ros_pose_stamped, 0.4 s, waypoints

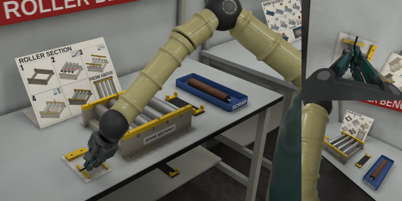R 687 339 41, 50 -2 -86, 85 -16 50, 4. Camera -58 959 783, 55 -69 -47, -78 -62 -1
pose: {position: {x: 0.6867, y: 0.3386, z: 0.0406}, orientation: {x: 0.736, y: 0.625, z: 0.192, w: 0.176}}
gripper: {position: 0.0042}

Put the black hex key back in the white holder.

pose: {position: {x: 0.6876, y: 0.3375, z: 0.0396}, orientation: {x: 0.737, y: 0.624, z: 0.192, w: 0.175}}
gripper: {position: 0.0004}
